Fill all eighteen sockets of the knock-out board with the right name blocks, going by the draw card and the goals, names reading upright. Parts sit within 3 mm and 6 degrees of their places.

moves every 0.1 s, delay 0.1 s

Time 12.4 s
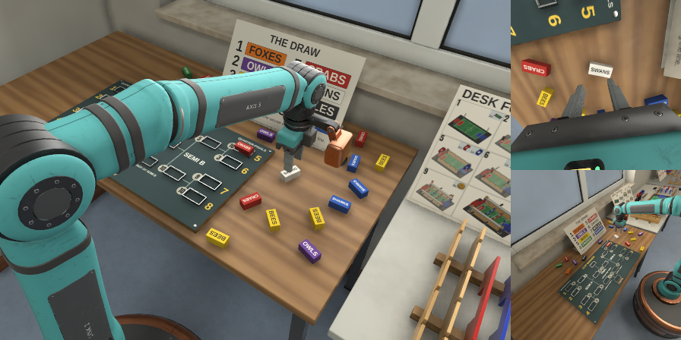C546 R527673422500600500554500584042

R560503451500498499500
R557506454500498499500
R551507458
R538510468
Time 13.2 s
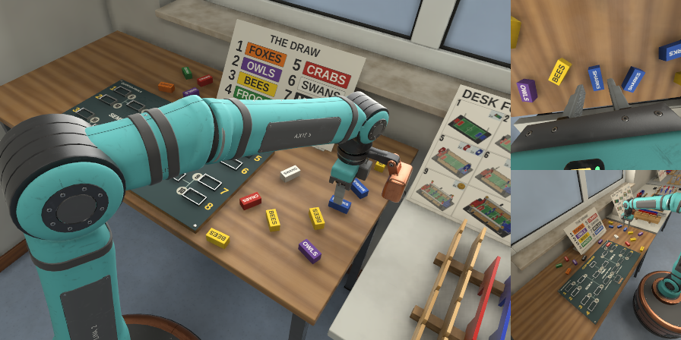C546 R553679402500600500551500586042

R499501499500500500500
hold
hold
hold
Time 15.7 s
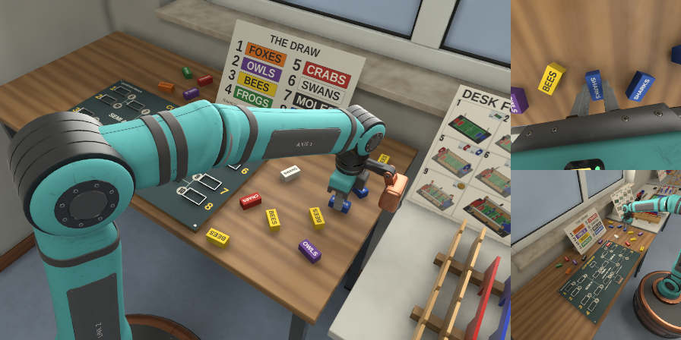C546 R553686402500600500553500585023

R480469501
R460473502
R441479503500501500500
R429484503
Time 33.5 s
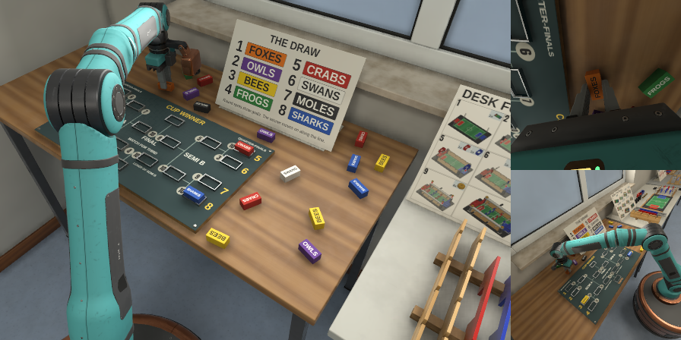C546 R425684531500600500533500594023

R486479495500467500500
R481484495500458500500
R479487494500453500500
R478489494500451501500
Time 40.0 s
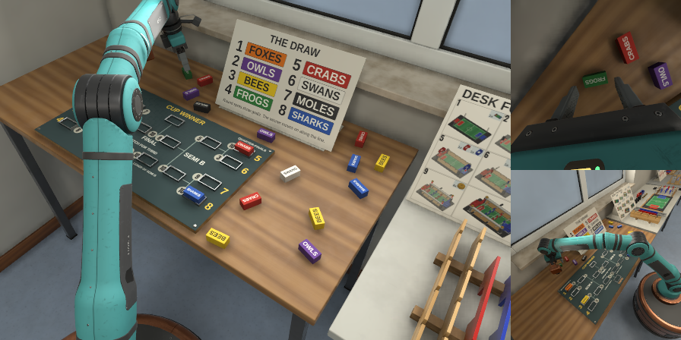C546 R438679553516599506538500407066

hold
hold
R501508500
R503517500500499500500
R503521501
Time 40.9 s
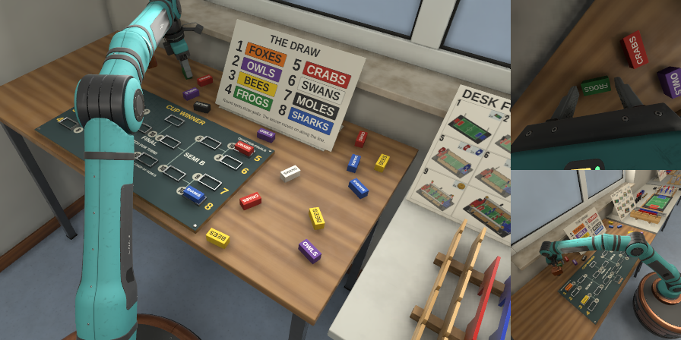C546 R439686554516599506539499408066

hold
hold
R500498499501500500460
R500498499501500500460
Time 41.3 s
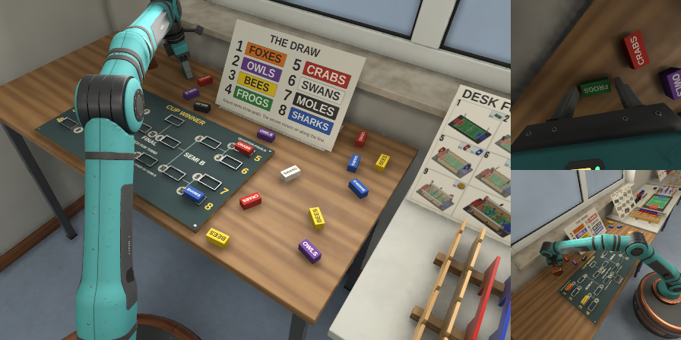C546 R439686554516599506539499408066

R500498498501500500460
R500498498500500500490
R500496498500500500490
R498484498500500500490
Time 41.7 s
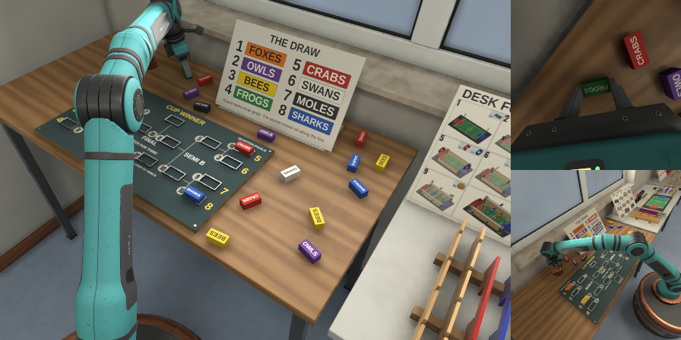C546 R439686554516598507539500408049

R494473495500502500500
R482469484500513500500
R470474471500526500500
R458481459500538500500
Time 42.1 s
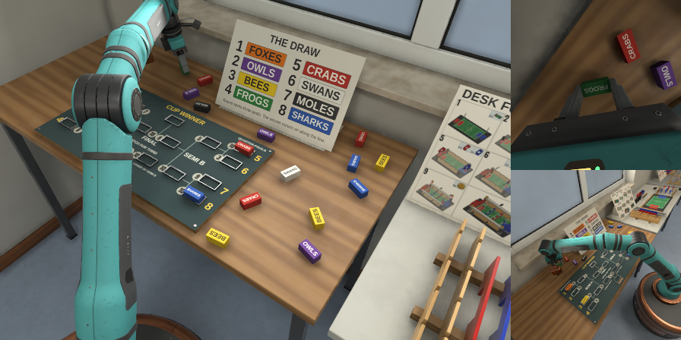C546 R437680552516599506533500406049

R452485452500545500500
R449487448500549500500
R447489447500550500500
R447492446500551500500
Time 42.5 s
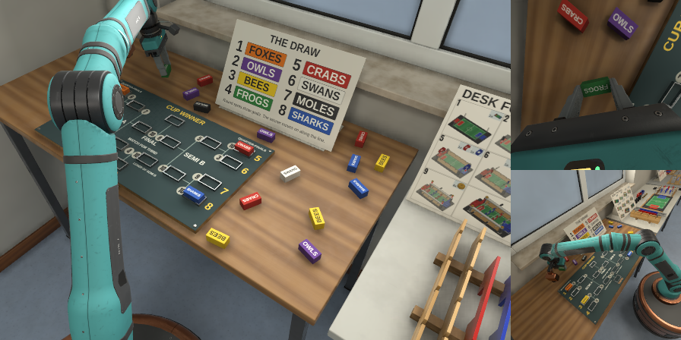C546 R422676538517598498487500401049

R446492446500551500500
R446494446500551501500
R445494447500551501500
R445495447500551501500
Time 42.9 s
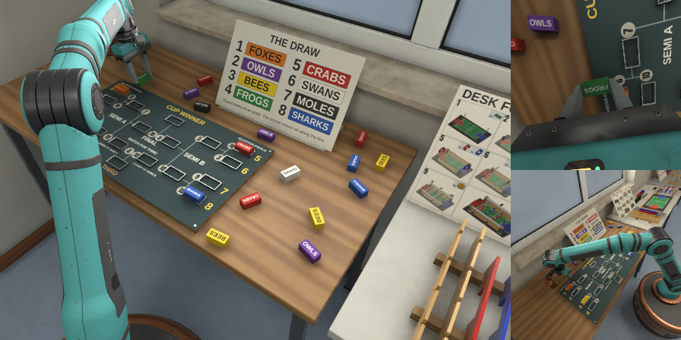C546 R406674522514598490438501422049

R444495447500551501500
R444496447500551501500
R445496448499551500500
R445497448499551500500
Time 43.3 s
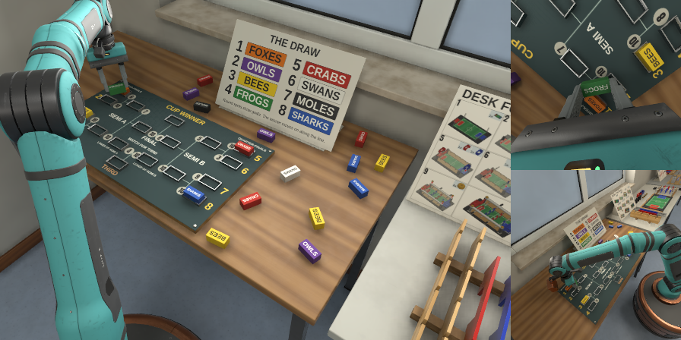C546 R389673506506599484406500465049

R445498449499551500500
R444500449500551501500
R445501450500550501500
R450503454500546500500
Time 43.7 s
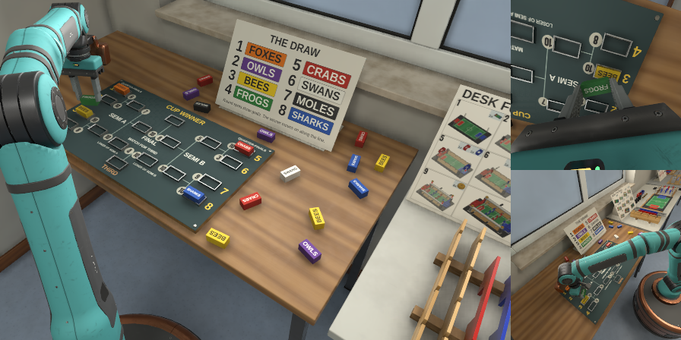C546 R372673490497599483402500519049

R458504461500539500500
R472510473500527500500
R484515485
R494516493
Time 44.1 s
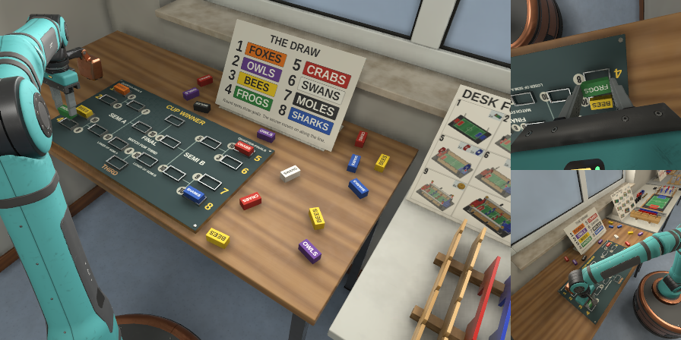C546 R360675479491599486417500555049

R498513497
R499507498
hold
hold
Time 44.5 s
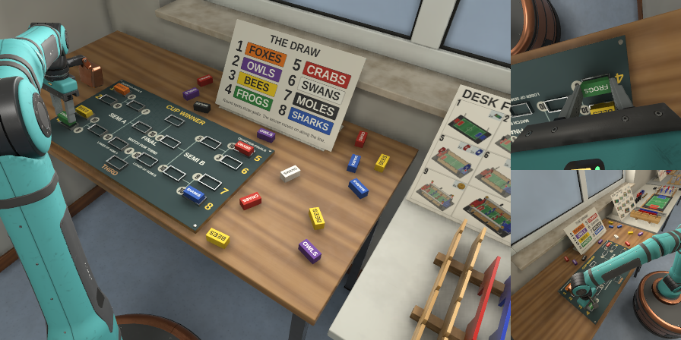C546 R359680478490598486418500558049

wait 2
R500505499
R501511499
R501511499
R501507499
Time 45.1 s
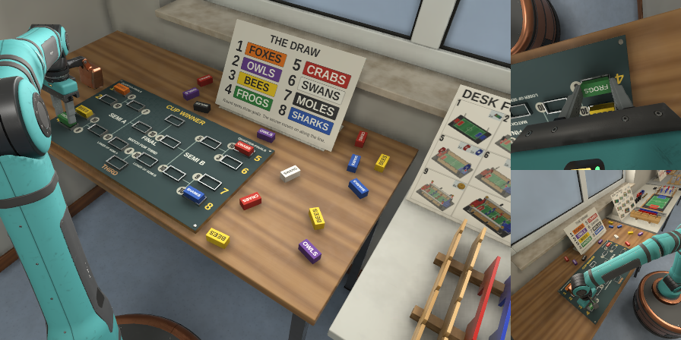C546 R359681478490599486418500558049

R500502499
hold
hold
R500500499500500500519
hold
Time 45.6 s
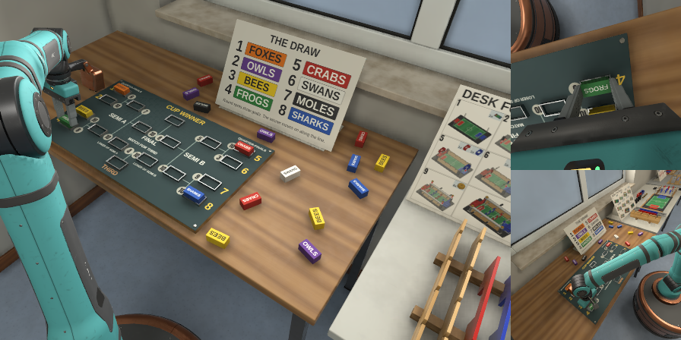C546 R359683478490598486418500558049

hold
hold
R500493498
R500483499
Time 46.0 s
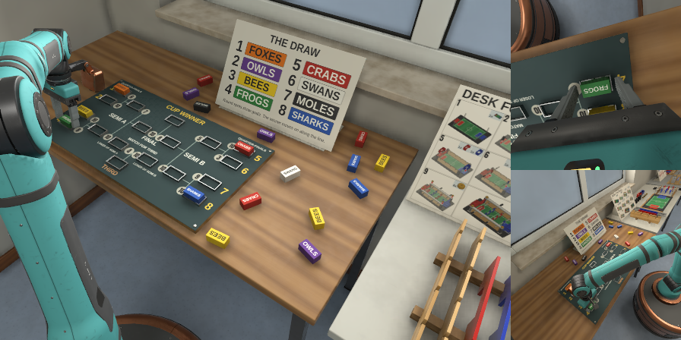C546 R359683479490598486418500558068

R509476503
R525476511501501499500
R543481519502502498500
R556486526503503498500
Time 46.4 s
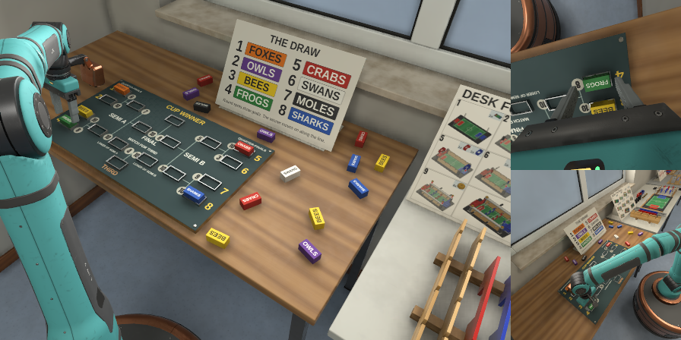C546 R361678479490599486418500558068

R563490528503504498500
R566492530503504498500
R567493531503504497500
R568495531503504497500
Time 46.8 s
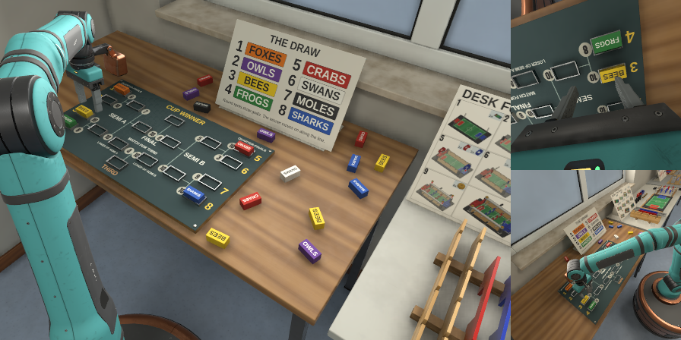C546 R379675488491599489421500561068

R568496531504504497500
R568496531504504497500
R568497531504504497500
R568498531503504497500
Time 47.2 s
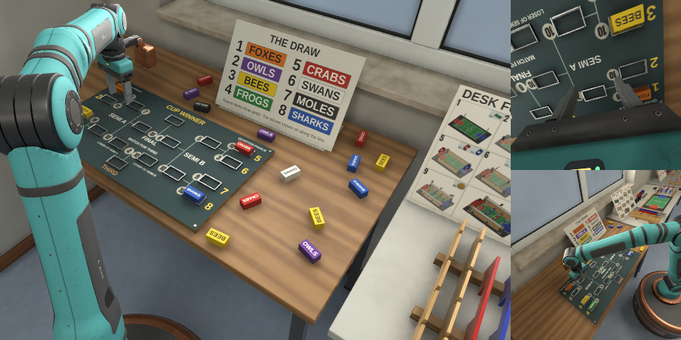C546 R399674498493600493423500564068

R568500531503504497500
R568500531503504496500
R568502531503504496500
R567503531503503496500
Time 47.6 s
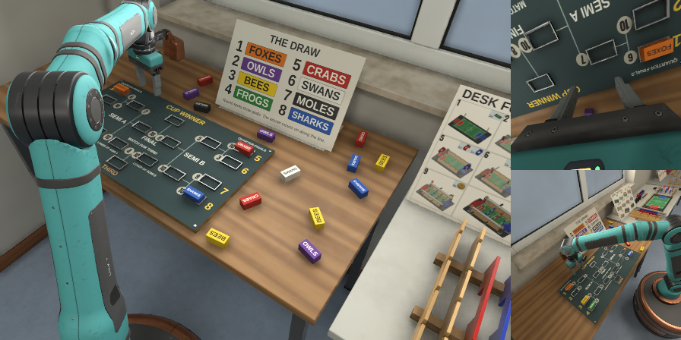C546 R420674508496600496426500567068

R563505529503503497500
R557506525503503497500
R543508519
R527511511
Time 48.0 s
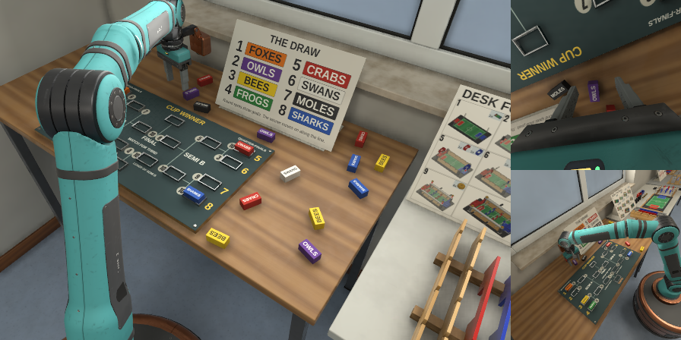C546 R440675518499600499428500570068

R513512505
hold
R501503499
hold
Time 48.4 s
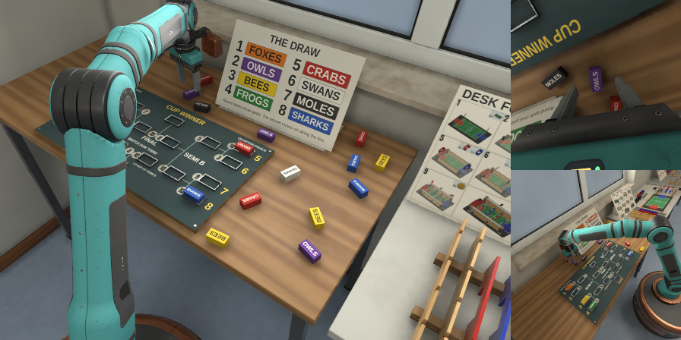C546 R447679521500600500429500571068

hold
hold
R500508499500507500474
R500517499500512500500
R500521499500512500500
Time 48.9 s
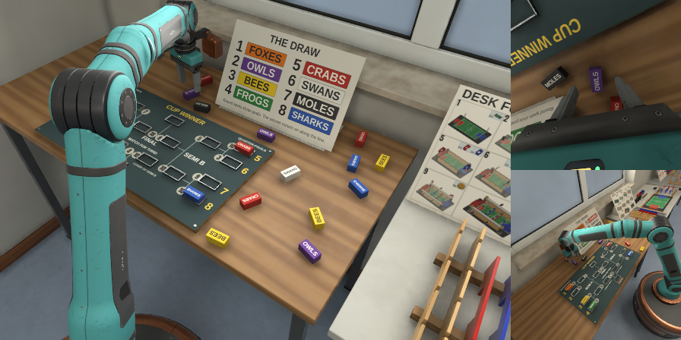C546 R447680521500600500430500571059

R500517499
R500510499
hold
hold
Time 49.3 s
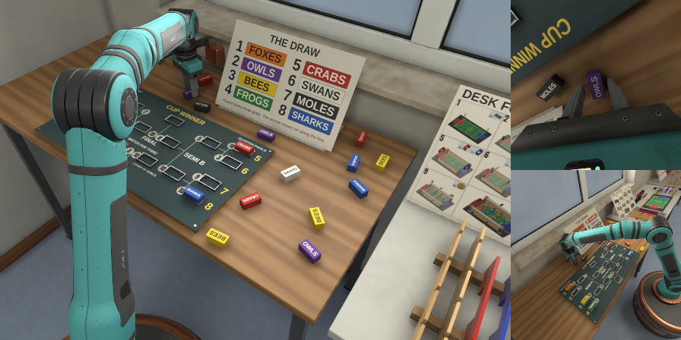C546 R447686521500600500438500578042

hold
hold
R500498499501500500460
R500498499501500500460
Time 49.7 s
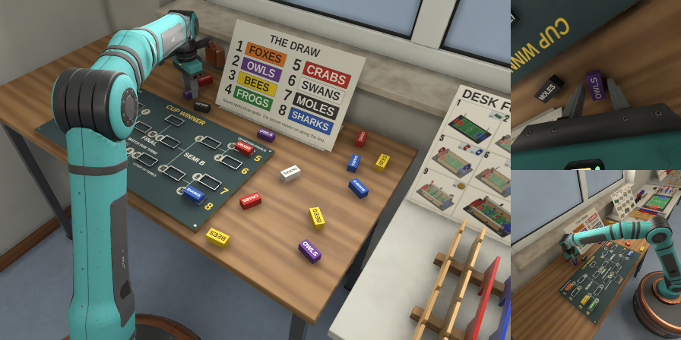C546 R447687521500600500438500578042

R500498499500500500462
R500498498500500500500
R500496499
R500485499
R497473498500498500500
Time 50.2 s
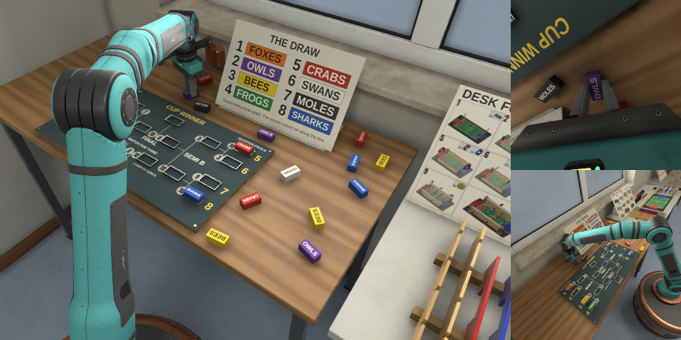C546 R447686521500600500438500578023

R483468496500487500500
R466471493500473500500
R450478490500460500500
R441483489500453500500
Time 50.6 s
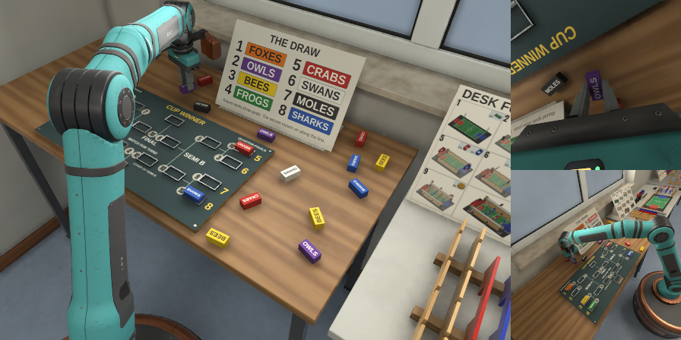C546 R443679520500600500430500571023

R436487488500449500500
R435489488500447501500
R434491487500447501500
R434493487500447501500
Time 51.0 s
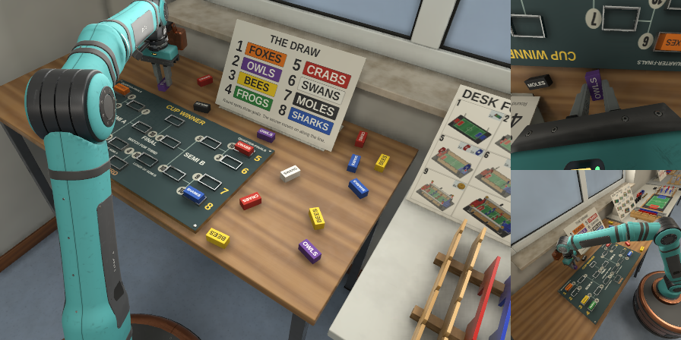C546 R424675517501600500404501527023

R433495487500447501500
R433495487500447501500
R434497487500447501500
R435500488500448501500
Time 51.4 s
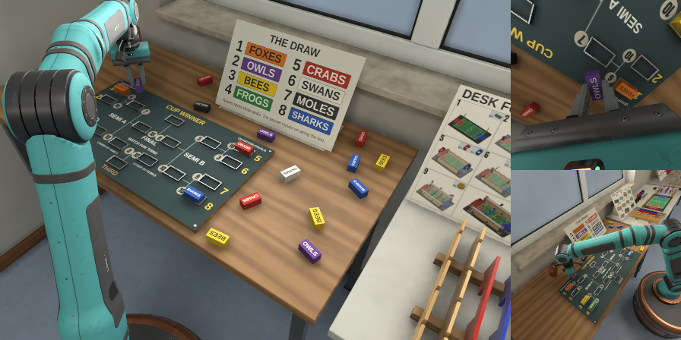C546 R404673514500600500404500471023

R441503489500452501500
R449506490500459501500
R466511493500472500500
R481516495
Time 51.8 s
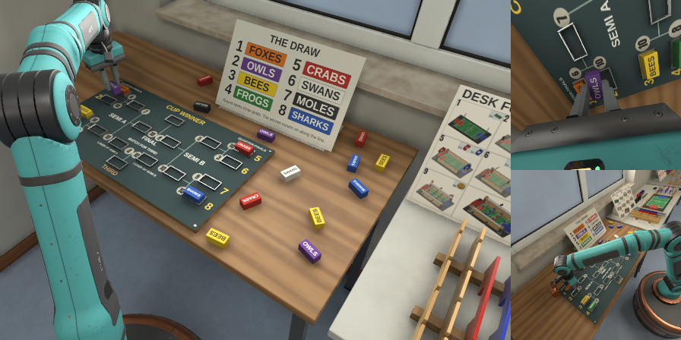C546 R385674510500600500432500427023

R492516497
R498513498
hold
R500502499
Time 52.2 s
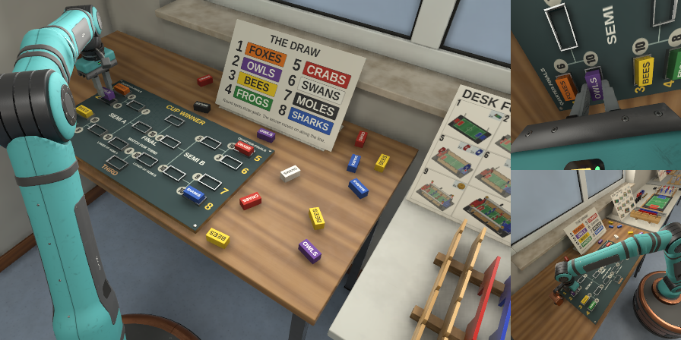C546 R381679509500600500442500418023

hold
hold
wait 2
R500500499
R499502499
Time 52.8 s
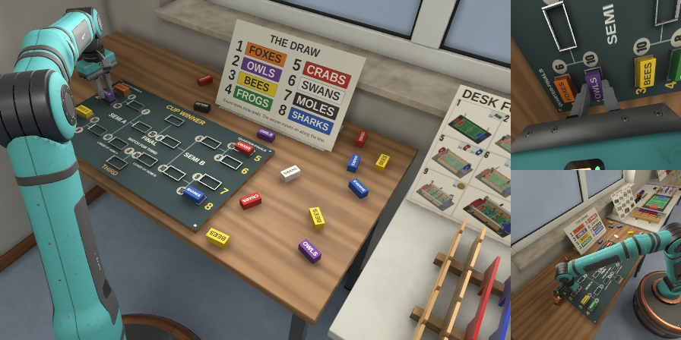C546 R381680509500600500442500418023

R499507499
R499510499
R500508499
hold
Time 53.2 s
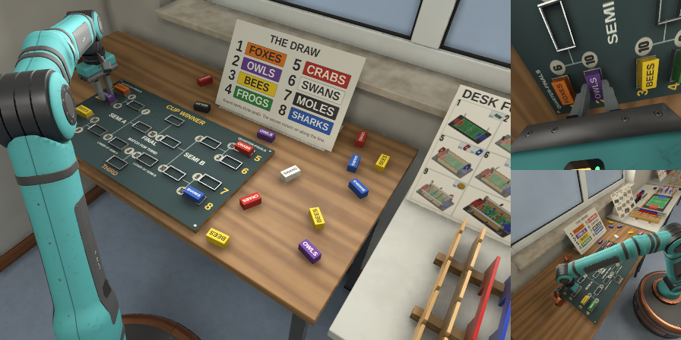C546 R380682510500600500442500418023

R500501499
R500500499
hold
hold
R500500499500500500519
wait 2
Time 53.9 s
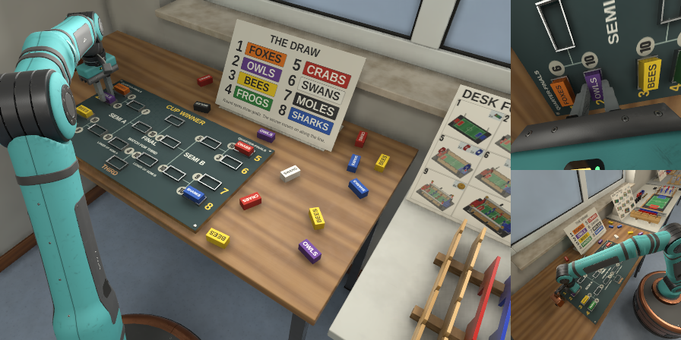C546 R380683510500600500442500418031

hold
R500492498
R500482499
R510475498500499500500
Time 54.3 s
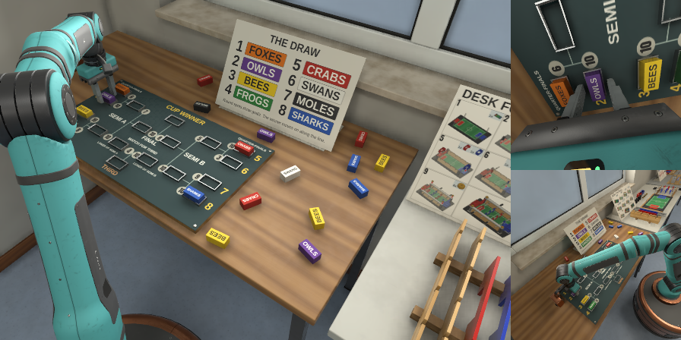C546 R380683510500600500442500418042

R528475497500498500500
R547480495500496500500
R562485493500495500500
R570488492500494500500
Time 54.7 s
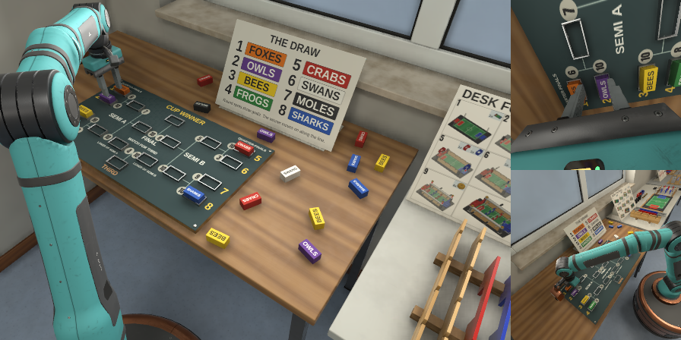C546 R389676509500600500444500417042

R573491492500494500500
R575493492500494500500
R575495492500494500500
R576497491500494499500
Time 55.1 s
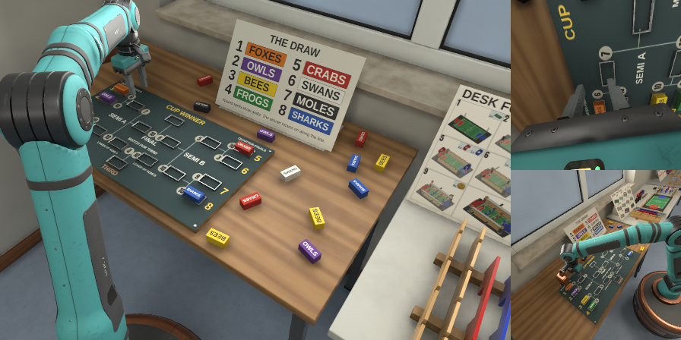C546 R411674507499600500450500414042

R575498491500494499500
R575500491500495499500
R575502492500495499500
R571504492500495500500
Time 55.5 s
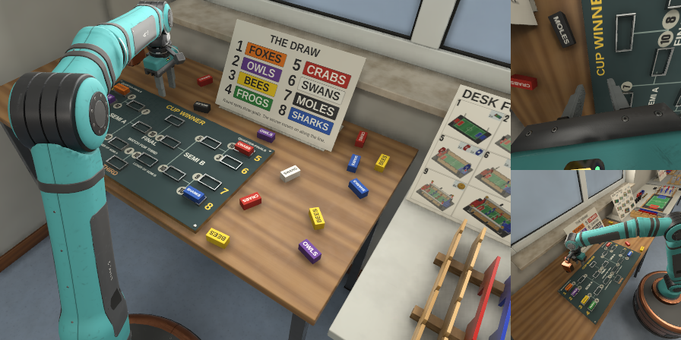C546 R434674505499600500455500411042

R564506493500495500500
R548509494500496500500
R530512496
R514512497
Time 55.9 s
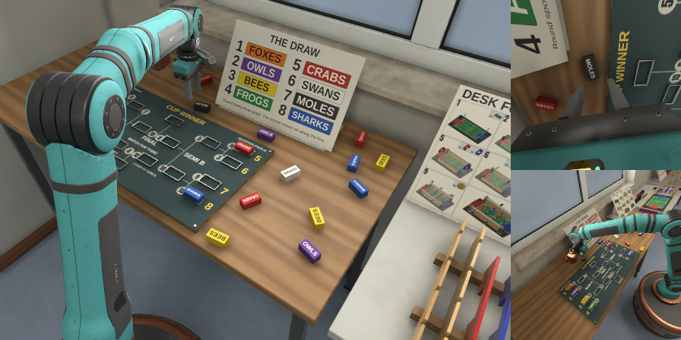C546 R453676504499600500460499409042

R505509498
hold
hold
hold
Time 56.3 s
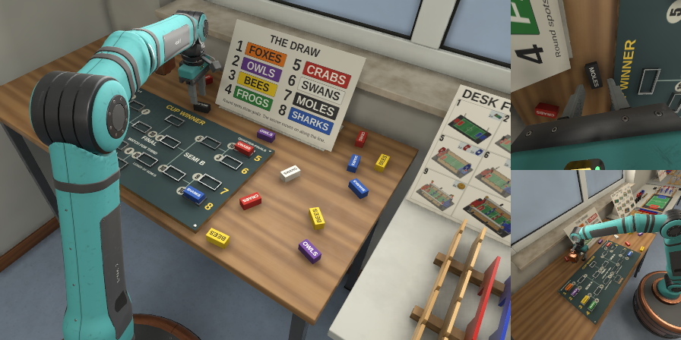C546 R455679503499600500460499408042

hold
R500508499500498500500
R500516500500497500500
R500520500
R500518499
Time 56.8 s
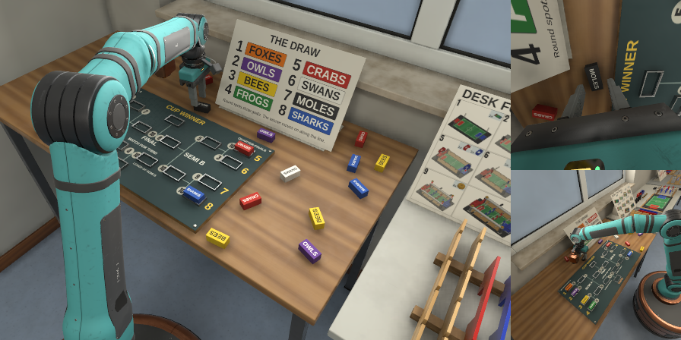C546 R455682503499600500462499408042

hold
hold
R500500499
hold
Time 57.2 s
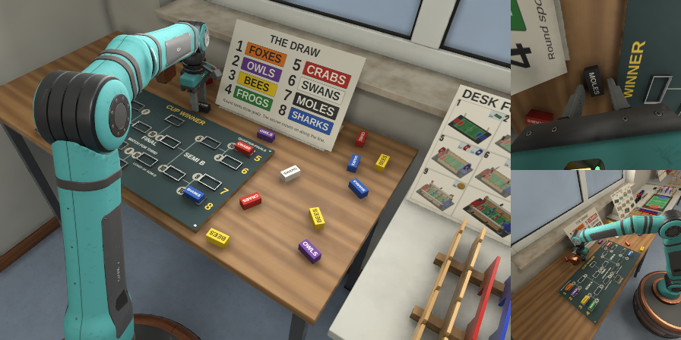C546 R455686503499600500463499407042

hold
R500499499501500500460
R500498499501500500460
R500498499500500500462
hold
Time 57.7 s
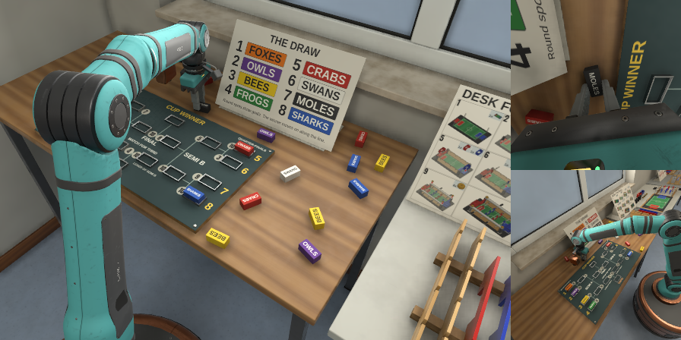C546 R455686504499600500463500407023

R500491499
R500478499
R501471492501507500500
R503472480501520500500
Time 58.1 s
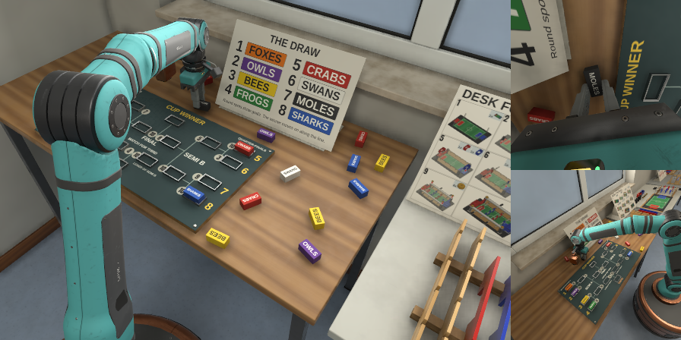C546 R455683504499600500462499407023

R506480467500535499500
R508485457500545500500
R509488452500551500500
R509489450500553500500
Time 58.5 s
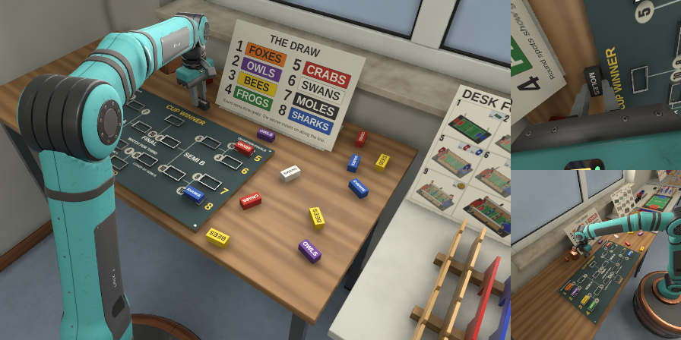C546 R457677495500600500433500426023

R510491450500554500500
R510492450500555499500
R509493450500555499500
R509494450500555500500
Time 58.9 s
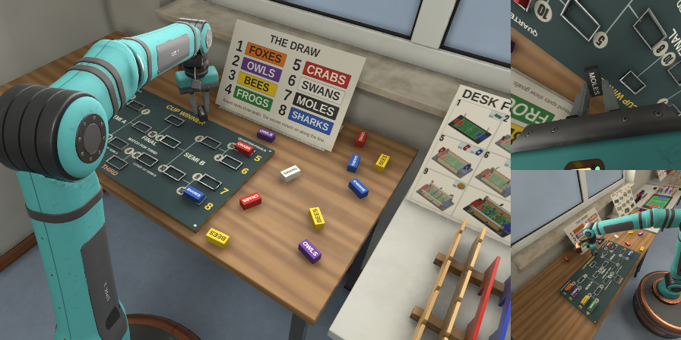C546 R460675480500600500403500475023

R509494449500555500500
R510495449500555500500
R509495449499555500500
R510496450499555500500
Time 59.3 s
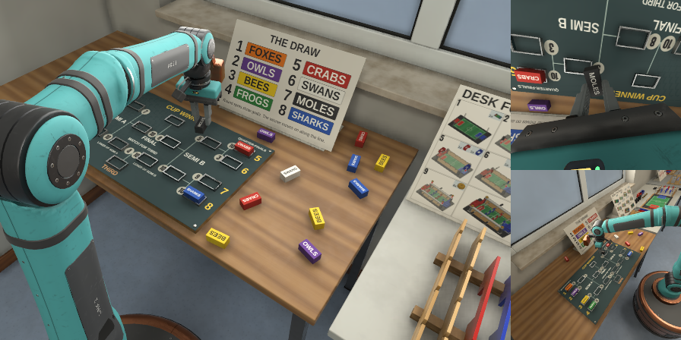C546 R463674465500600501405500533023

R510496450499555500500
R509496450500554499500
R509497449500554499500
R509498449500555499500
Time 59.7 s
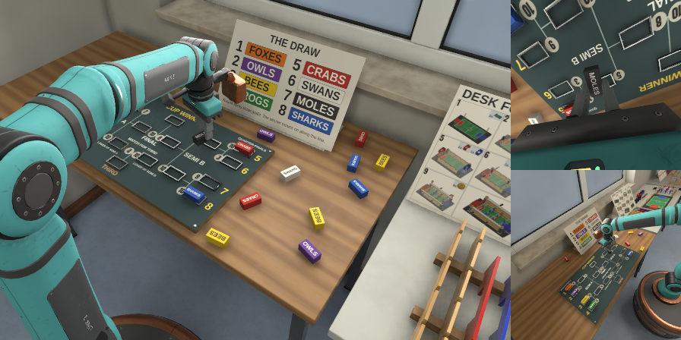C546 R466673450500600500439500579023

R510498450500555500500
R510499450500555500500
R509500450499555500500
R509502450499555500500
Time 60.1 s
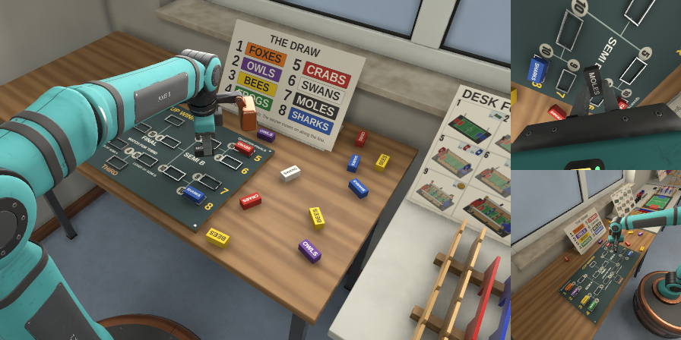C546 R469673434500600501493499600023

R509503453499552500500
R508504458500546500500
R506507467500535500500
R504513480
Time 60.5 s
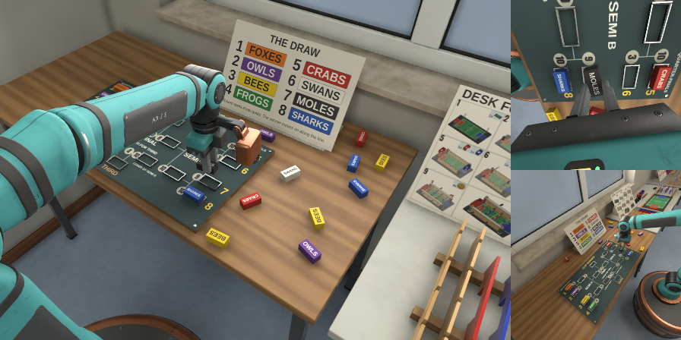C546 R472674420500600500546500589023

R501516490499510500500
R500515496
R500510498
hold
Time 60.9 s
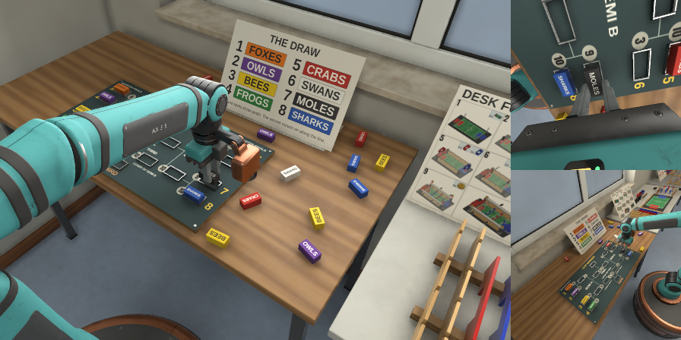C546 R473679417500600500557500582023

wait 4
R499499500
hold
hold
R499506499
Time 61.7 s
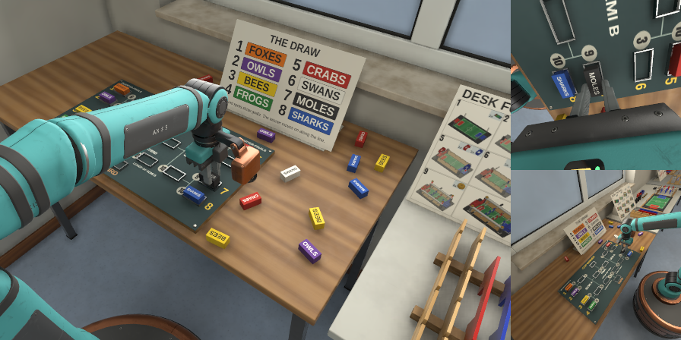C546 R473680417500600500557500582023

R499512499
R499512499
hold
R500503498
